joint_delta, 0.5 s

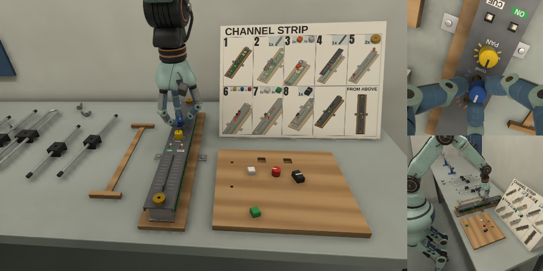R joints -7 30 101 -2 41 -89, 487 56 77, 0 -1 -100, -13 99 -1, 20, tips 0 -17 145, 16 10 145, -15 9 145. Torso joints 280. Base. Camera -8 -226 404, 76 34 -56, 38 -92 -5

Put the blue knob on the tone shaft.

R570473530514494307510t500494500i504501501m496502501
